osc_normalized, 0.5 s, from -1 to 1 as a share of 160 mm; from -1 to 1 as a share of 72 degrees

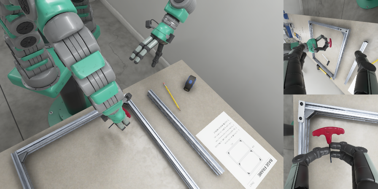R 529 -362 87, 8 19 -98, 91 -42 0, 0, tips 0 -9 129, 12 6 132, -12 5 130. L 565 -175 255, -27 -61 -75, 40 64 -66, 126, tips 0 74 146, 12 -74 147, -12 -74 147. Camera 652 -672 786, -9 55 -83, 94 31 11

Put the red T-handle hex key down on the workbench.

[0.079, -0.079, -0.397, -0.120, 0.056, 0.001, 1.00, 0.000, 0.000, 0.000, 0.000, 0.000, 0.000, 0.000, 0.000, 0.000, 0.002, 0.006, -0.003, 0.000, 0.000, 0.000, -1.00, 0.000, 0.000, 0.000, 0.000, 0.000, 0.000, 0.000, 0.000, 0.000]
